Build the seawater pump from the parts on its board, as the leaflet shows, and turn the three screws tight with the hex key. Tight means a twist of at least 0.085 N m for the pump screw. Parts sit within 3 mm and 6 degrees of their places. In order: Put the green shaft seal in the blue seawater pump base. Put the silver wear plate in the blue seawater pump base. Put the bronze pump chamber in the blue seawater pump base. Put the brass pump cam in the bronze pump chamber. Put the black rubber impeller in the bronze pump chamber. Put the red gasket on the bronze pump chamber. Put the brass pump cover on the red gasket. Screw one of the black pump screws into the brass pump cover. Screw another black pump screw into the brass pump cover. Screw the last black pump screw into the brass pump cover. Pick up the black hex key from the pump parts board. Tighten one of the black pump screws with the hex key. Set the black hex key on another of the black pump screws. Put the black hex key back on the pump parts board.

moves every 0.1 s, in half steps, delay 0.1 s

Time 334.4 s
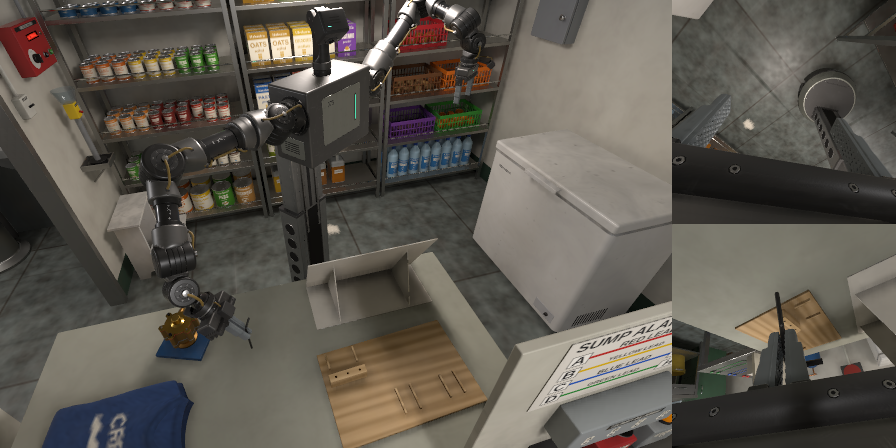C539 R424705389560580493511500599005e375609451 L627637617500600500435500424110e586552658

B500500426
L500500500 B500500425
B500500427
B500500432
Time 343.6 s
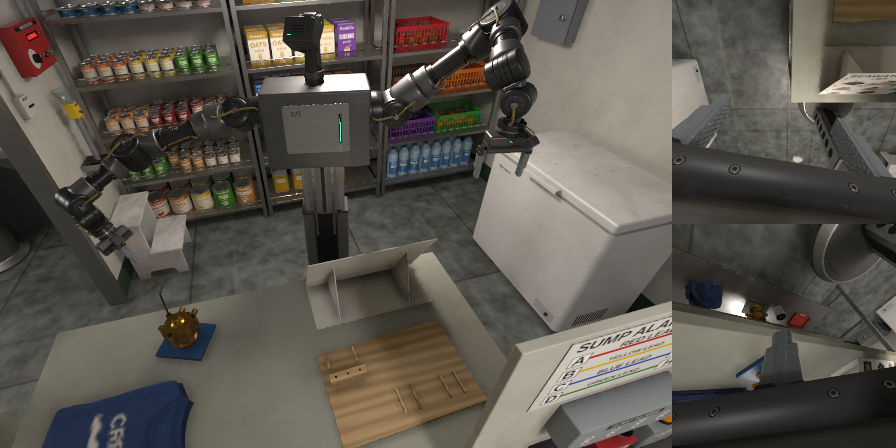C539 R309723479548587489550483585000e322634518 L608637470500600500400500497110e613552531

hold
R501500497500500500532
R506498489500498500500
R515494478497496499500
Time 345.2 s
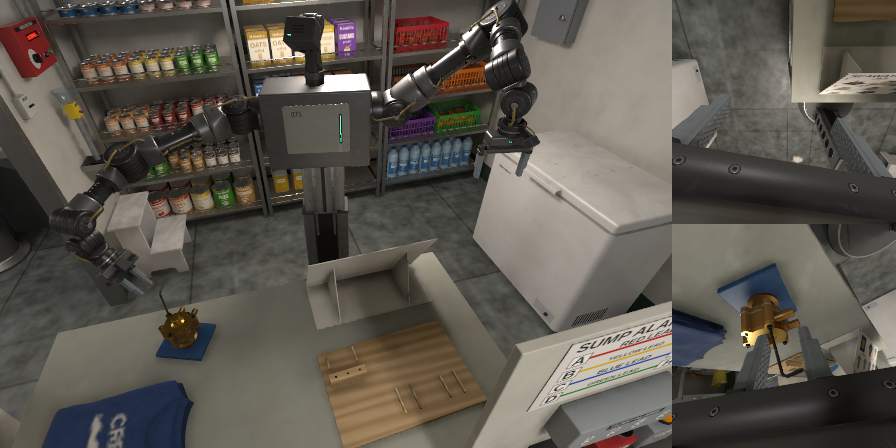C539 R343710430558581488524498597032e333629490 L609637470500600500400500497110e613552531

R528488459495492498500
R516492476
R506496489
hold
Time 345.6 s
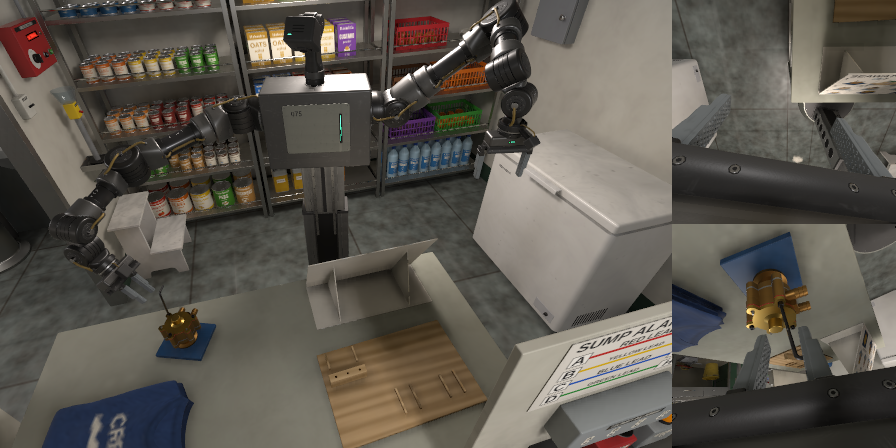C539 R348708424559580488521500598032e337628484 L609637470500600500400500497110e613552531

hold
R504504500498498501500
R513510499
R522516495500494500500
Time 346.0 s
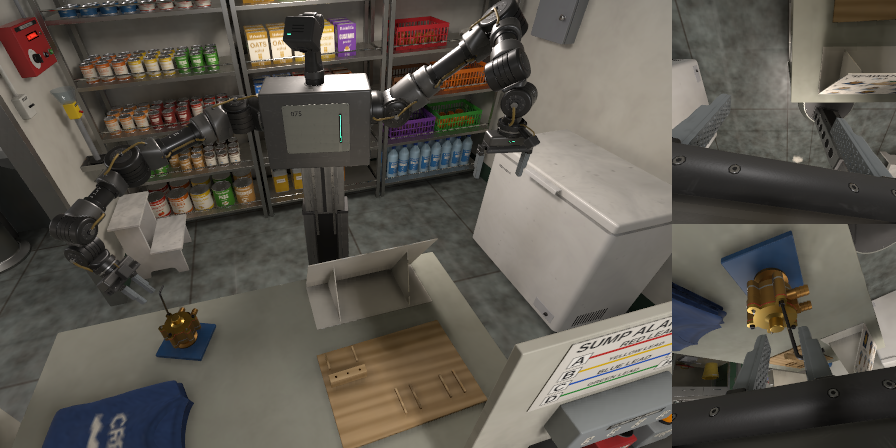C539 R349709424559580488520500598032e337629484 L608637470500600500400500497110e613552531

R527522493500492500500
R529520492500492500500
R526514495500494500500
R523506497500496500500
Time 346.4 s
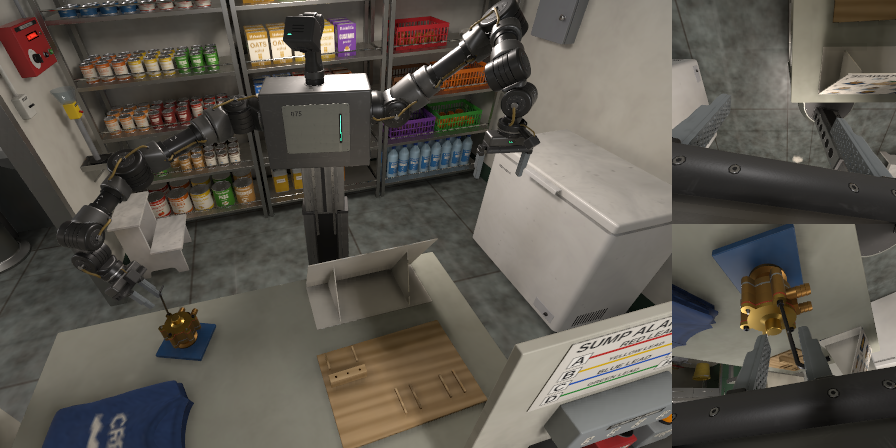C539 R354713423559580491515500599032e339631481 L609637470500600500400500497110e613552531

R520502500500496500500
R518500501500496500500
R514500498500496500500
R510500498
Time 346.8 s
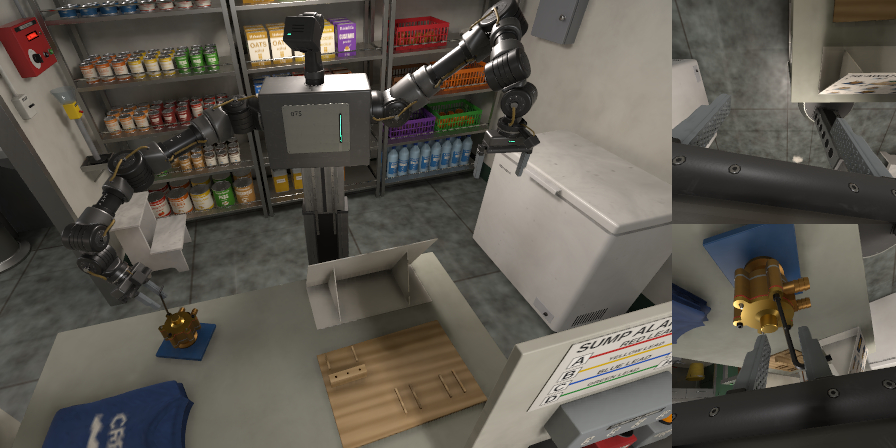C539 R357713423560580493512500599032e340631481 L608637470500600500400500497110e613552531

hold
hold
hold
hold
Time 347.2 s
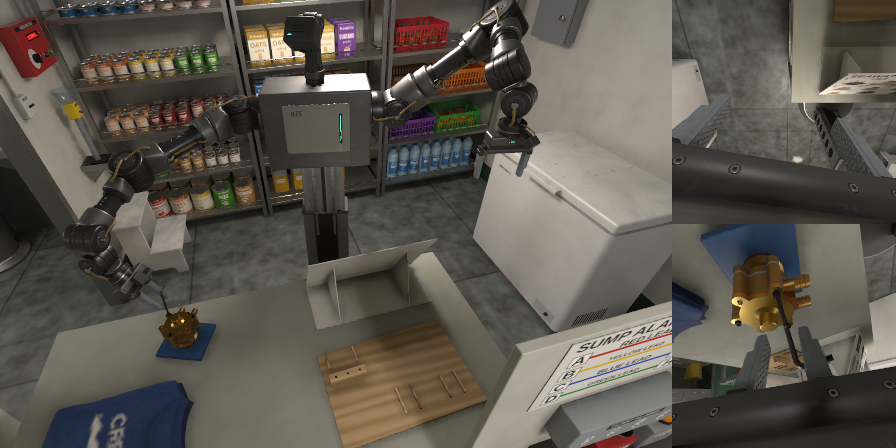C539 R358713422560580493512500599032e340631481 L609637470500600500400500497110e613552531

hold
R500500500500500500484
hold
hold
hold
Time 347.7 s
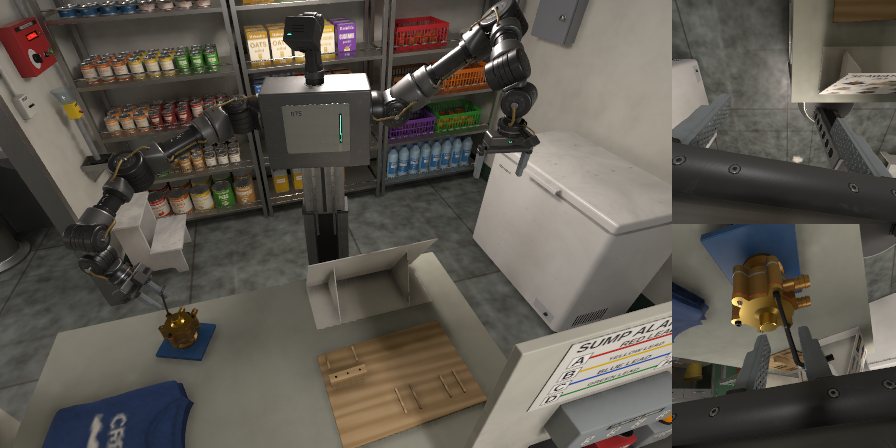C539 R358713422560580493512500599029e340631481 L609637470500600500400500497110e613552531

hold
hold
R500500500500500500484
hold
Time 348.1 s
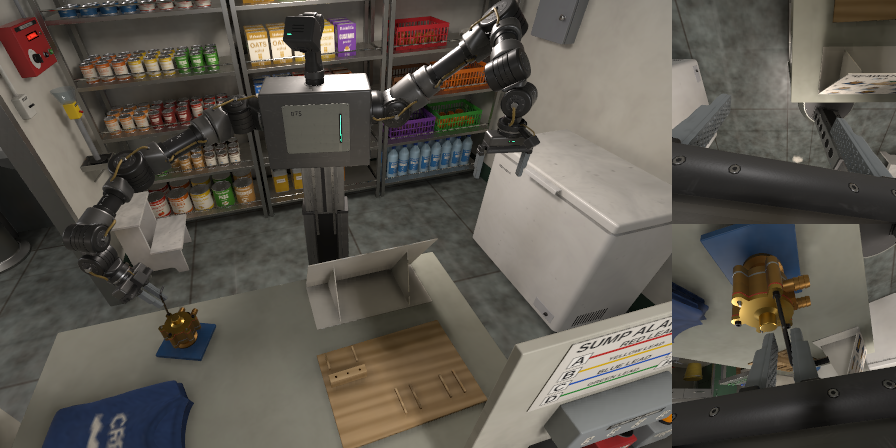C539 R358713422560580493512500599016e340631481 L608637470500600500400500497110e613552531

hold
hold
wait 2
R501500502500508500500
R501502502500520500500
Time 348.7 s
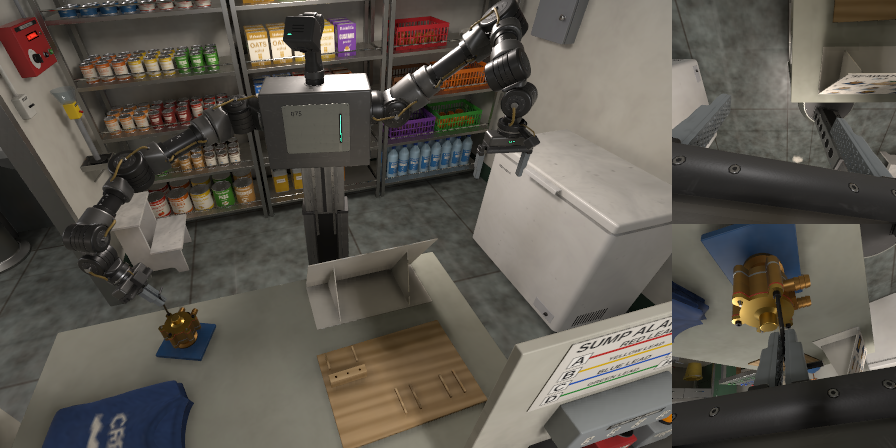C539 R358713422560580493512500599005e340631481 L609637470500600500400500497110e613552531

R500504500500530500500
R498504501499534498500
R498504501502536499500
R498504501502536499500
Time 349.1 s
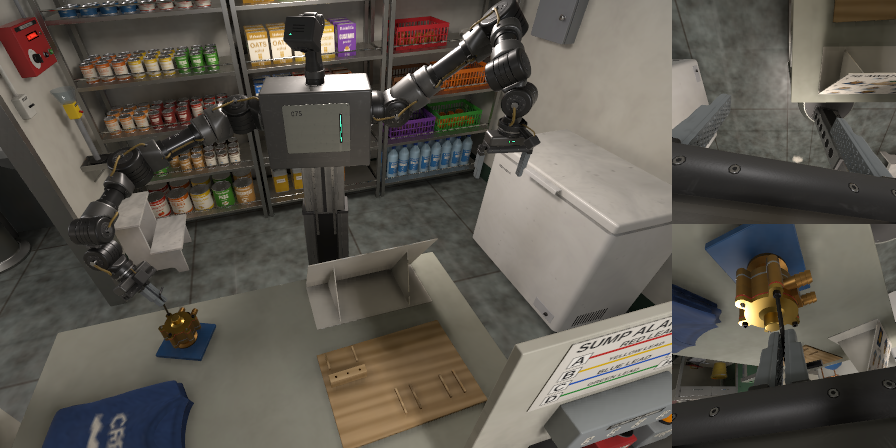C539 R358713422557580482529501596005e333634491 L609637470500600500400500497110e613552531

R498506501502534499500
R498506501502534499500
R497504499503534501500
R497504499503534501500
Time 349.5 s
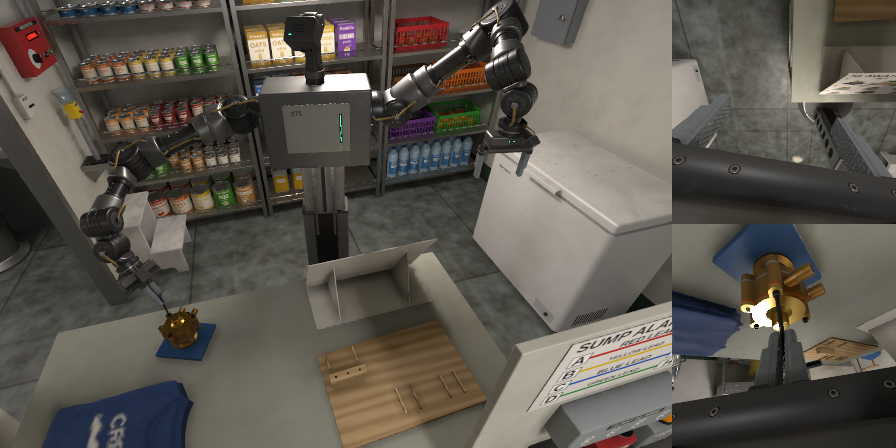C539 R358713422552579469551501586005e327635502 L609637470500600500400500497110e613552531

R498506501502536499500
R498506501502536499500
R496506502502536499500
R498506501503534501500
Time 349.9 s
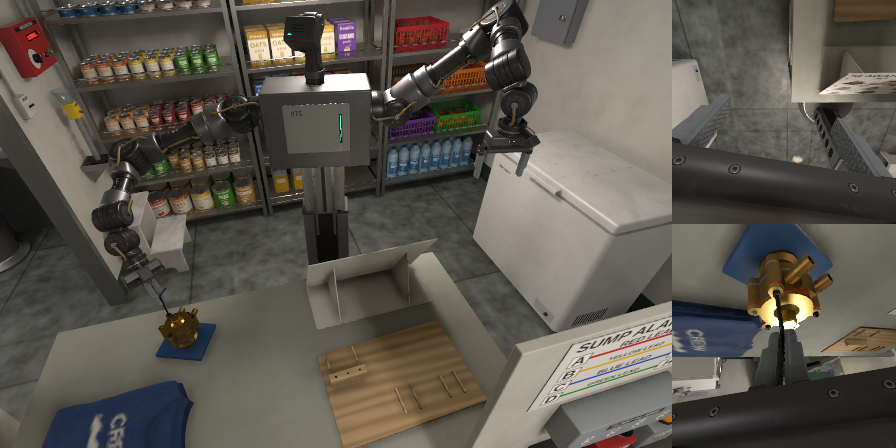C539 R358713422542579456572501569005e324634511 L609637470500600500400500497110e613552531

R499506503503534501500
R499506503503536501500
R497508503502536499500
R496508502504536498500
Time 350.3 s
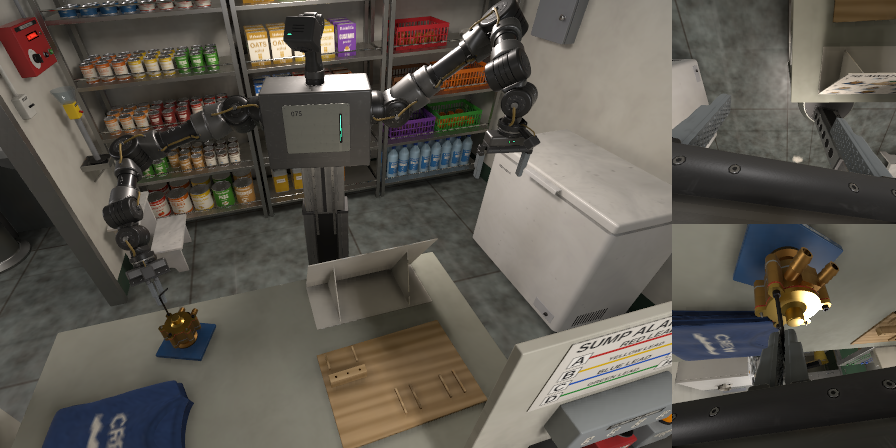C539 R358713421530579447586501551005e323634515 L609637470500600500400500497110e613552531

R498506501504530500500
R499506503504522500500
R499500498500492500500
hold
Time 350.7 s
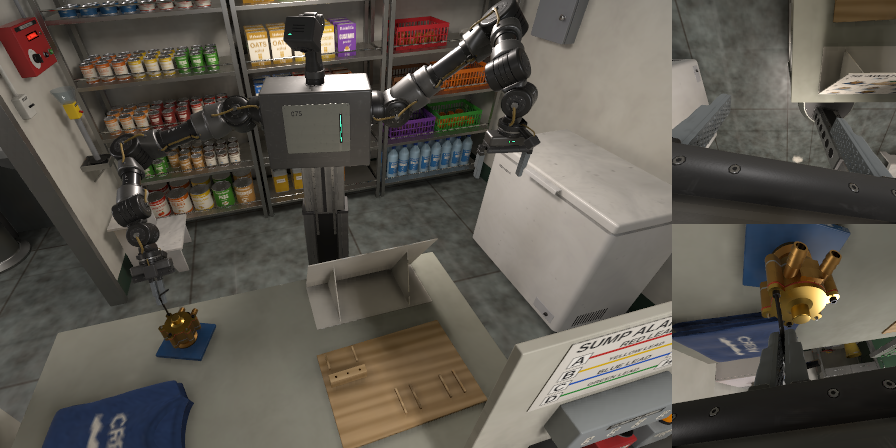C539 R358713421521579442594501535005e323634515 L609637470500600500400500497110e613552531

R500500500500492500500
R500500500
hold
R500502500500504500500
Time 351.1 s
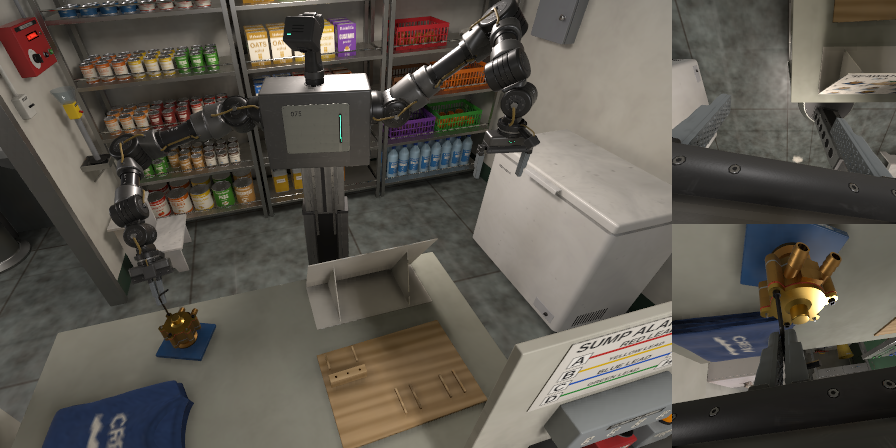C539 R357713421525579444591500541005e323634515 L608637470500600500400500497110e613552531

R500504500500512500500
R500506500500518500500
R498506501500522500500
R497506499502520499500
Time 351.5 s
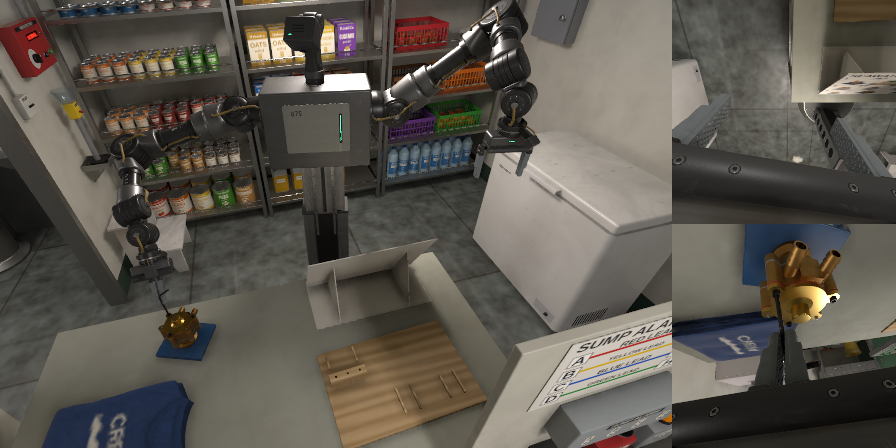C539 R358713421520578441594501534005e323634516 L609637470500600500400500497110e613552531

R498506501502514499500
R500506500503506501500
hold
hold
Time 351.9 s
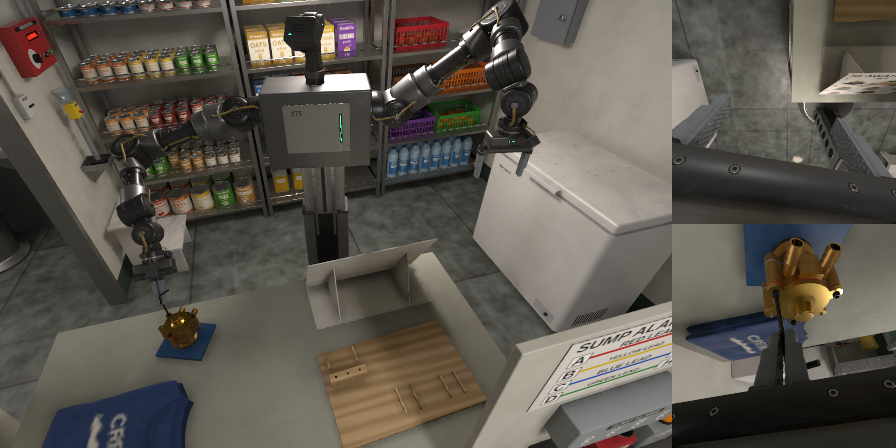C539 R357713421516578440596501527005e323634516 L609637470500600500400500497110e613552531

R500506500503494501500
R500504500503488501500
R498500501502490499500
R498496501
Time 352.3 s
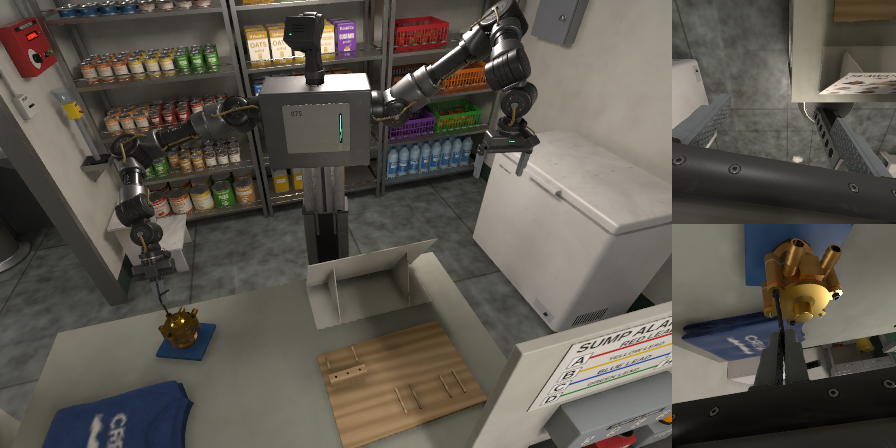C539 R357713421519578441595501532005e323634516 L609637470500600500400500497110e613552531

R500490500
R500484500501498502500
R502482499
R503482497498494501500
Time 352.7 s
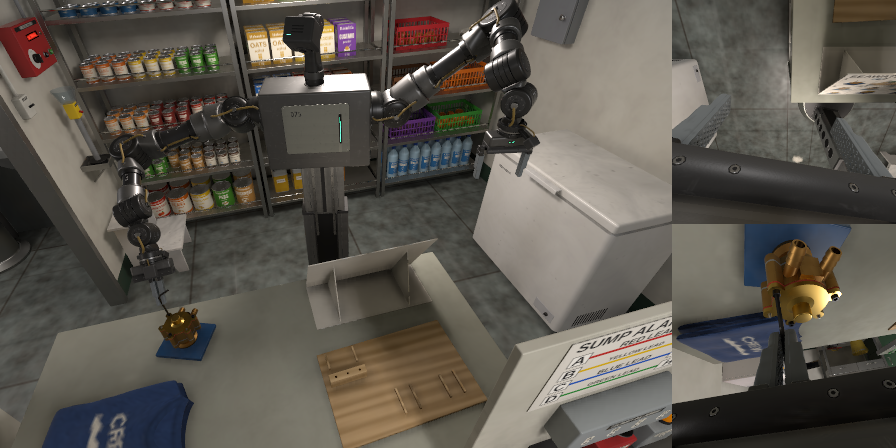C539 R357713421521579442594500533005e323634515 L608637470500600500400500497110e613552532

R504480489497488499500
R508480483497482499500
R511494484502474499500
R513498475502468499500
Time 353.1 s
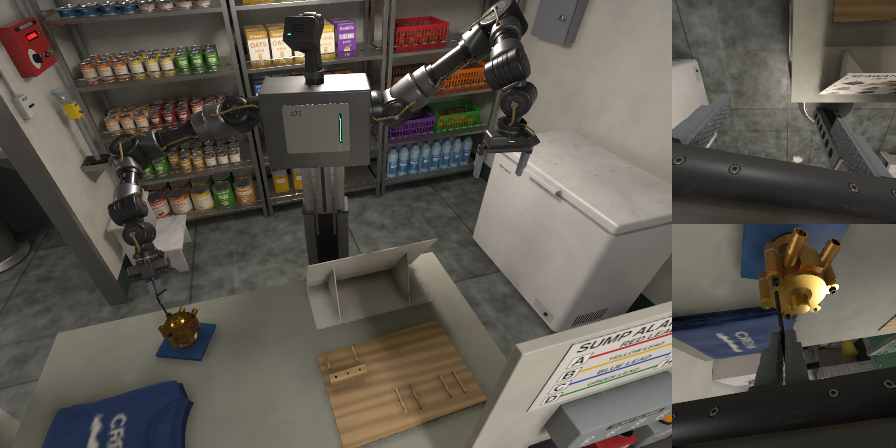C539 R358710419525579443592500540005e323634514 L609637470500600500400500497110e613551531

R511500469502464499500
R512500468502464499500
R514498472500462500500
R515498474500462500500
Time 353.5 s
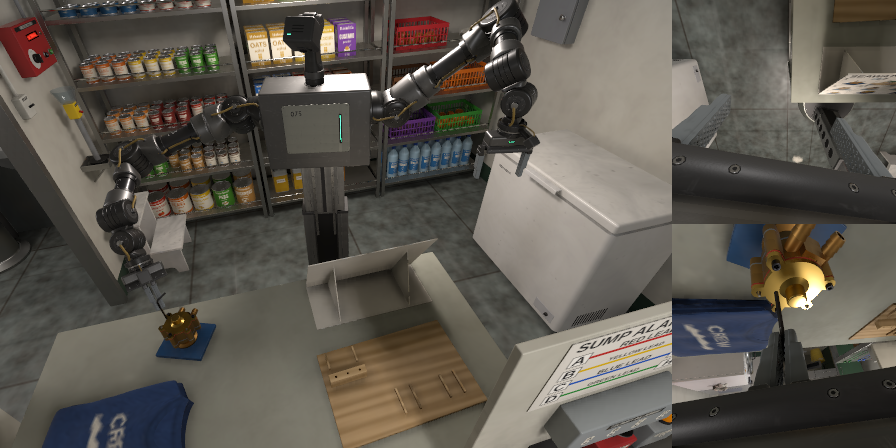C539 R361710413539579453578499563005e327637504 L608637470500600500400500497110e613552531

R515500474500462500500
R515500474500464500500
R513504475500466500500
R511504476500466500500
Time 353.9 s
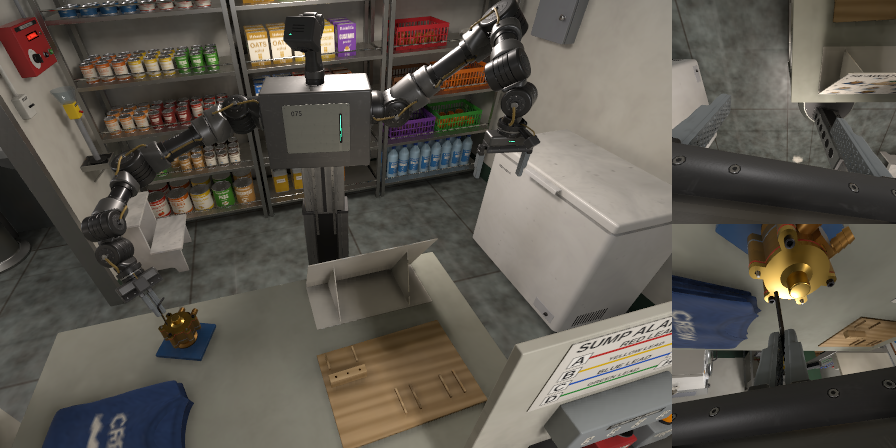C539 R364710408550578464559499581005e334638491 L609637470500600500400500497110e613552531

R508504477502470499500
R506502484500476500500
R506500489501484502500
R504500494501490502500
